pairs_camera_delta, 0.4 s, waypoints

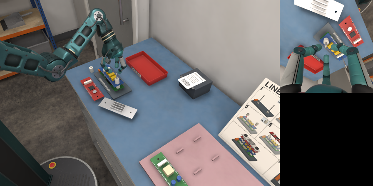R -114 -113 971, 1 67 74, -79 -45 41, 32, tips 0 -24 152, 21 12 152, -21 12 153. Base. Camera 790, -1 -67 -74

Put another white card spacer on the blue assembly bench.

position x=+2 y=+42 z=+46 rotation rx=-0.2 ry=+0.0 rz=-0.7 grip=-1 thumb thumb_x=+0 thumb_y=+0 thumb_z=+0 index index_x=+0 index_y=+0 index_z=+0 middle middle_x=+0 middle_y=+0 middle_z=+0 | base forward=+0 left=+0 turn_left=+0.0
